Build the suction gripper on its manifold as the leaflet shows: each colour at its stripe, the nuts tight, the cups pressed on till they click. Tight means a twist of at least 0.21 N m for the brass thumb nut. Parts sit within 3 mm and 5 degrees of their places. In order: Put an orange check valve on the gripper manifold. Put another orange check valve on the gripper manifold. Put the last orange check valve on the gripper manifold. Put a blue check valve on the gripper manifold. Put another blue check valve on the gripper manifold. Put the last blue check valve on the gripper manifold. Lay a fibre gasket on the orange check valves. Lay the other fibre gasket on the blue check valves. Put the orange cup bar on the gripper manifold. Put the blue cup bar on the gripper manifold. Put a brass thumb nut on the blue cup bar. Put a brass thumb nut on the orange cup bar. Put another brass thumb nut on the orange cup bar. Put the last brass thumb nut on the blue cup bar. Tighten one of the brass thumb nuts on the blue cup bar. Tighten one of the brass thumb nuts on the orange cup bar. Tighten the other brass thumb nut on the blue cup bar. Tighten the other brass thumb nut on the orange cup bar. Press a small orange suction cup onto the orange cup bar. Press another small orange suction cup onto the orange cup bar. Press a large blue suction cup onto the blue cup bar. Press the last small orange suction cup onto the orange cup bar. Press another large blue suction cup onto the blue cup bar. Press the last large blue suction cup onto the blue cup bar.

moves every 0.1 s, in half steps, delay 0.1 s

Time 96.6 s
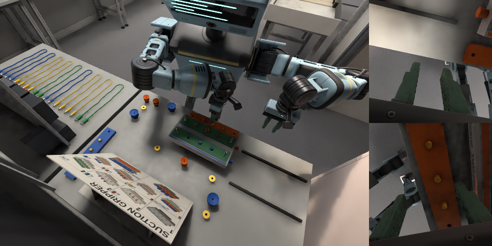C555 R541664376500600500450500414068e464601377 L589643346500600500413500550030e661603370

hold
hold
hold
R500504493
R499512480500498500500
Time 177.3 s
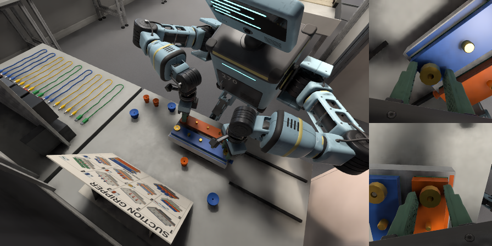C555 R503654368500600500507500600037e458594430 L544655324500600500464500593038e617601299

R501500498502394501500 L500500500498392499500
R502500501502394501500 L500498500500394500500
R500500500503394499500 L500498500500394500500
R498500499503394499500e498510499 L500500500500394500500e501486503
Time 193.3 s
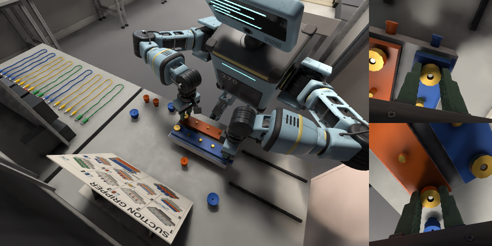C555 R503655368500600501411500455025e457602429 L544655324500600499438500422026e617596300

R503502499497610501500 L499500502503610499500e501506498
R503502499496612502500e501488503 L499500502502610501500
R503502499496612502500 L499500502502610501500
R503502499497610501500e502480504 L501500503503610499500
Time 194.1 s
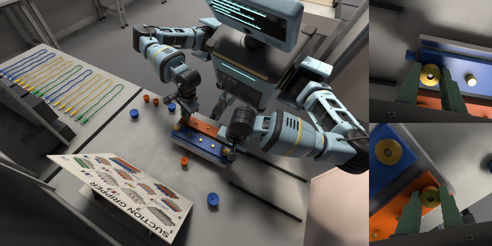C555 R503655368500600500453500589025e458597430 L544655324500600500421500561026e617601299

R502502501497610501500e504484501 L502500501500610500500
R502502501497610501500 L502500501500610500500
R502502501497602501500e502484504 L502500501500602500500e499506497
R502502501497564501500 L502500501500562500500
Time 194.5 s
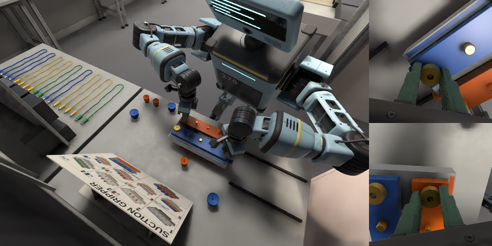C555 R503655368500600500535500594025e458594430 L543655324500600500492500600026e617603299

L502500501500522500500
hold
hold
R500502500500500500515 L503500499500500500514
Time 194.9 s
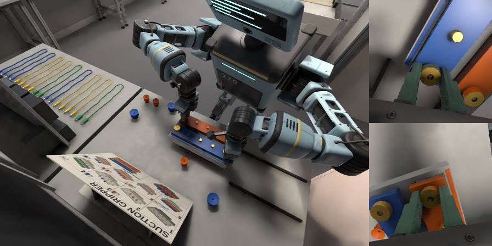C555 R503655368500600500560500580025e459592430 L543655324500600500520500598026e617603299

R502502501500492500511 L503500499500494500510
R500500500499454502500 L500500500500454500500
R498498499500414500500e496508502 L499500502500412500500e499490502
R498500499501394498500 L499500502500394500500
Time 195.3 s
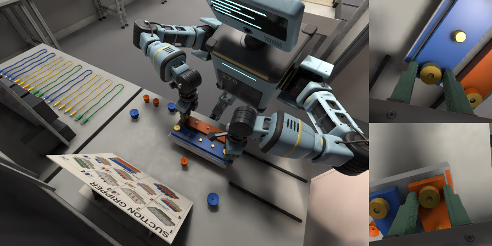C555 R504655368500600500547500588036e459593430 L544655324500600500506500600036e617603299

R500500500501390498500 L500500500500392500500
R500500500500390500500e498514499 L501500498500390500500e502486501
R501500498502390501500 L500500500500390500500
R500500500502390501500 L500498500500390500500
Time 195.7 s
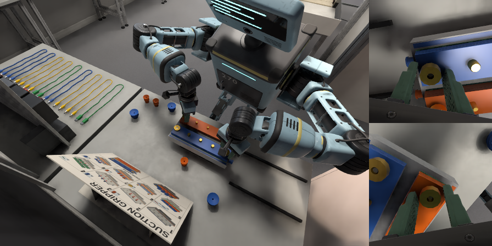C555 R503655368500600500468500595036e458597430 L544655324500600500431500573036e617601299

R500500500503392499500e498512499 L498500499500390500500e499490502
R500500500503392499500 L498500499500392500500
R503500499501390498500 L500500500500392500500
R500500500500390500500e498510499 L502500501500390500500e501488503
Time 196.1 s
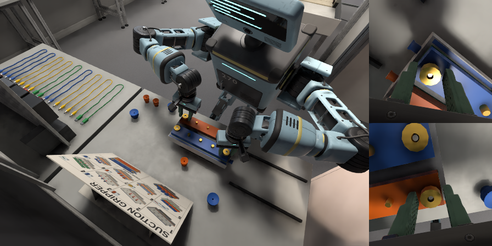C555 R503655368500600500405500531036e457601429 L544655324500600500401500488036e617598300

R500500500502390501500 L500500500500390500500
R500500500502390501500 L500500500500390500500
R501500498503390499500e498510499 L500500500500390500500e499484504
R500500500502392501500 L500500500500392500500
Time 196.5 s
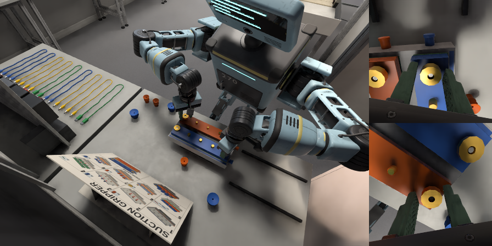C555 R503655368500600500413500450036e457603429 L544655324500600500442500418036e617595301

R500500500502392501500 L500500500500392500500
R500500500503390499500e497510501 L500500500498390499500
R500500500503390499500 L500500500498390499500e499482504
R500500500500390500500 L500500500500392500500
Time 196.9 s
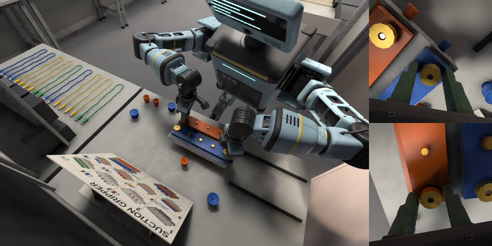C555 R503655368500600500468500405036e457605428 L544655324500600500511500401036e617594301

R500500500500390500500 L500498500500392500500
R500502500502392501500 L500502500500390500500e499486504
R501500498502392501500 L499500502500390500500
R500500500503390499500e501502498 L500500500500392500500
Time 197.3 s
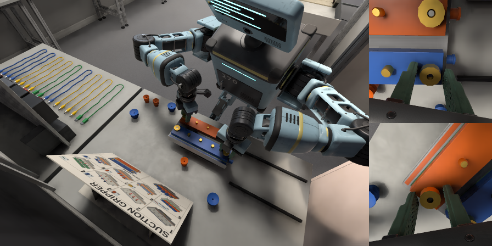C555 R503655368500600500557500418036e457607428 L544655324500600500587500450036e617590302

R500500500503390499500 L500500500498392499500
R500500500500390500500 L500498500498390499500e497478508
R500502500500390500500 L500500500500390500500
R500498500502392501500 L500500500500390500500
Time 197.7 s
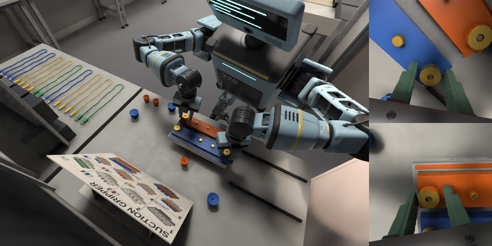C555 R503655368500600500599500488036e457609428 L544655324500600500595500530036e617586303

R500498500503398499480e501504498 L500500500500398500480e497482508
R500500500501436498500 L500500500500436500500
R502502501500484500500 L499500502500486500500
R502502501500542500500 L500500500500542500500
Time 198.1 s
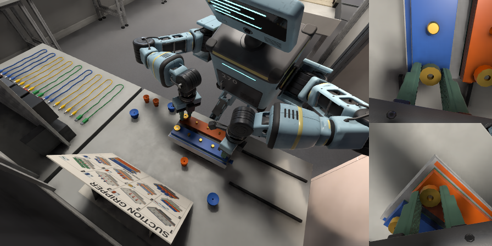C555 R503655367500600500590500545026e457610428 L544655324500600500563500578027e617583304

R502502501498588499500 L500500500500588500500
R502502501497608501500e499490502 L500500500500608500500e502516494
R502502501498612499500 L500500500500610500500
R503502502500612500500 L500500500500610500500
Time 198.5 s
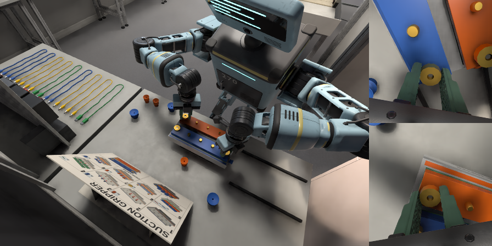C555 R503655367500600500600500494026e456609428 L544655324500600500594500535027e617586303

R503502502500612500500e503488499 L500500500500610500500e501514496
R504502501497612501500 L500500500500608500500
R504502501497610501500 L500500500501608498500
R504502501498610499500e504488498 L500500500501610498500
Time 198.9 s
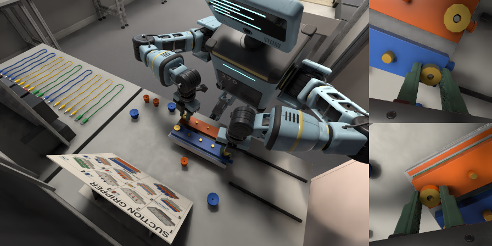C555 R503655368499600500554500416026e456607428 L544655324500600500584500446027e617591302

R504502501498612499500 L500500500500610500500
R504502501498612499500 L500500500502610501500
R506502499498612499500e501494498 L500500500502610501500
R506502499498612499500 L500500500502608501500e501510498
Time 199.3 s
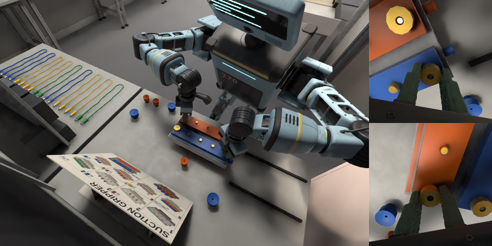C555 R503655368499600500485500401026e457605429 L544655324500600500526500404027e617593301

R504502498497612498500 L500500500502608501500
R503502499497612498500e502490501 L500500500502610501500
R503502499497612501500 L500500500502610501500
R503502499497610501500e501486503 L500500500502610501500e498508499
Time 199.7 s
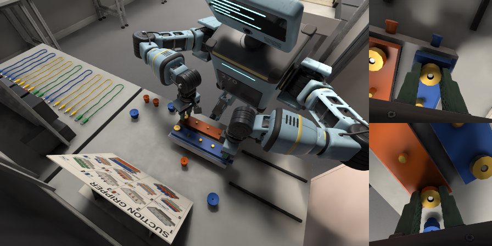C555 R503655368500600501417500445025e457603429 L544656324500600500447500415027e617596300

R502502501497610501500 L500500500501610498500
R502502501496612502500 L500500500501608498500
R502502501496612502500e503482502 L500500500501608498500
R502502501497612501500 L500500500501610498500e498506499
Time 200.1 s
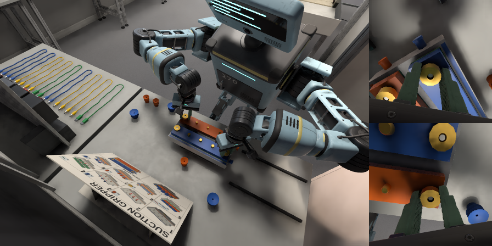C555 R503655368500600501403500524025e457601429 L544656324500600500402500482027e617598300

R502502501497612501500 L500500500501610498500
R502502501499610502500 L500500500500610500500
R502502501497610501500 L500500500500610500500e498508499
R502502501497612501500 L500500500500608500500
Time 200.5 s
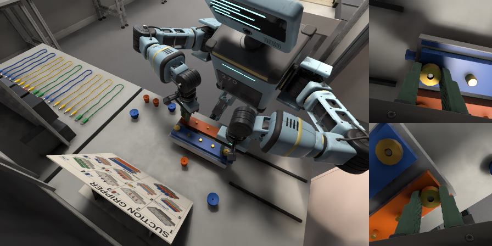C555 R503655368500600500461500592025e458597430 L544656324500600500427500569027e617601299

R502502501497612501500e503482502 L500500500500608500500
R502502501498612499500 L500500500500610500500
R502502501497604501500 L500500500500602500500
R502502501497564501500 L500500500500564500500
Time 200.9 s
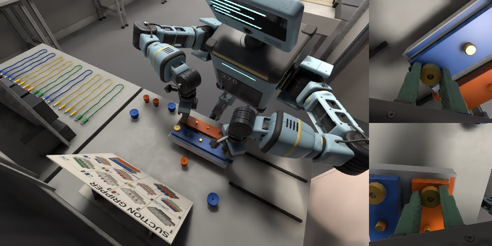C555 R503655368500600501533500594025e458594430 L544656324500600500491500600027e617603299

R502502501498524499500
hold
hold
R502502501498500499514 L500500500500500500514
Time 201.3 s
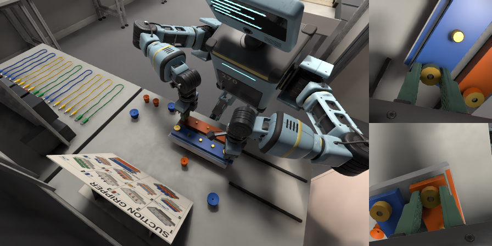C555 R503655368500600501559500581025e459593430 L544656324500600500519500598027e617604299

R502502501498494499511 L500500500500494500509
R500502500500456500500e500502500 L500500500500456500500e498490499
R499500497500412500500 L500500500500414500500
R501498498500394500500 L500498500500394500500
